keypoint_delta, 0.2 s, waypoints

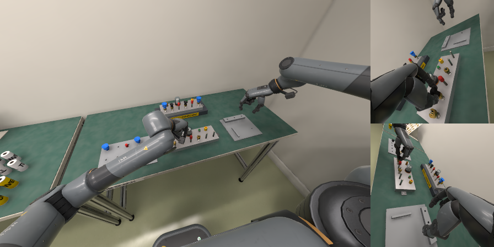R 322 395 503, -4 100 1, -88 -4 46, 29, tips 17 15 123, 26 77 125, 6 44 75, -13 40 67. L -15 463 372, 7 100 6, -47 8 -88, 2, tips 16 -32 123, 24 -56 125, 6 -45 63, -14 -43 56. Base. Head -14 45. Camera 536, 0 71 71, 100 0 0

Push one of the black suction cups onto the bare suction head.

R500500500496500502504500498t501500500i500500500m500500500r500500500 L500502500502499504498500496t504484496i498516493m500500500r500500501 B500500500
